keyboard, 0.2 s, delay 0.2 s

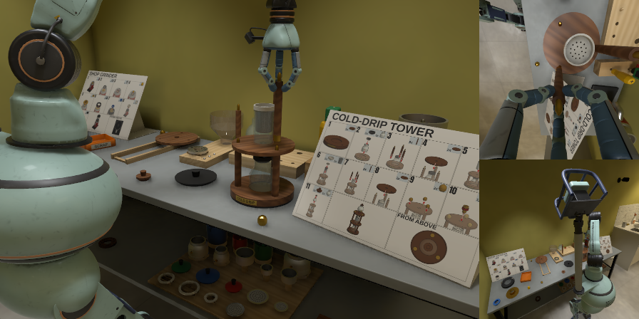R 101 139 947, 0 100 0, 89 0 45, 14, tips 0 -16 145, 13 7 146, -13 7 145. Base. Camera 473, 0 34 94, 100 0 0

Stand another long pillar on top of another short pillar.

> f1 x14
